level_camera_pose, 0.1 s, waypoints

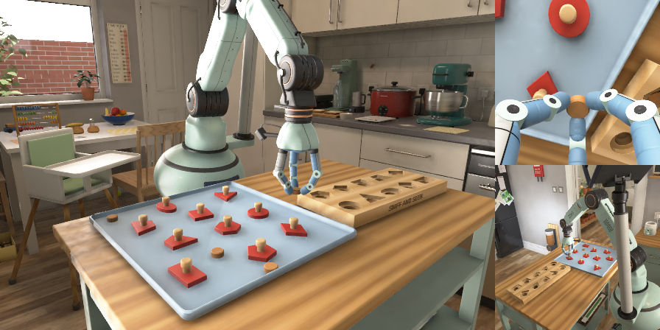R 109 257 754, 0 100 0, 86 0 52, 20, tips 0 -17 146, 15 9 146, -16 9 146. Base. Camera 1224, 0 26 97, 100 0 0
R527564439500600500586500552020t500500500i500500500m500500500 B500500500

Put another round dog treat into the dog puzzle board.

R545564454500600500584500554005t500507497i490495495m510495495
